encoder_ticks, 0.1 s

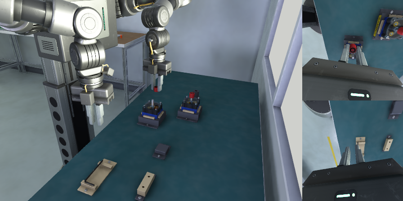R joints 113 49 -121 123 -72 5 52, 439 -339 147, 0 0 -100, 95 31 0, 16. L joints 103 0 -108 100 -70 10 -82, 461 8 129, 0 0 -100, 100 -3 0, 21. Torso joints 779. Base. Camera 864 -739 515, -44 77 -47, 86 50 1
3333,2609,676,3445,1234,2109,2644,16,3218,2048,814,3184,1253,2159,1111,21,779,0,0,2048

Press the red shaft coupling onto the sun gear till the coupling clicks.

3333,2609,676,3446,1234,2110,2645,16,3219,1978,818,3087,1249,2188,1090,0,779,0,0,2048
